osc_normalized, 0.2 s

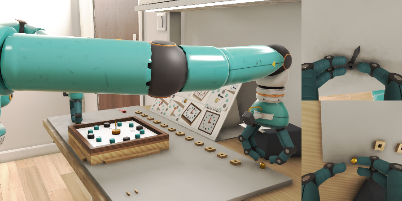R 682 -330 31, 0 1 -100, -17 99 1, 20, tips 0 -19 129, 12 18 131, -12 18 130. L 397 250 11, 0 0 -100, -20 -98 0, 20, tips 0 19 129, 12 -18 130, -12 -18 130. Base. Camera 121 -825 337, 46 86 -22, 88 -47 -1

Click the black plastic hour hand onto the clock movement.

[0.000, 0.000, 0.000, 0.000, 0.000, 0.000, 0.69, 0.000, 0.000, 0.000, 0.000, 0.000, 0.000, 0.000, 0.000, 0.000, 0.000, -0.001, 0.014, 0.000, 0.000, 0.000, 0.68, 0.000, 0.000, 0.000, 0.000, 0.000, 0.000, 0.000, 0.000, 0.000, 0.000, 0.000, 0.000]
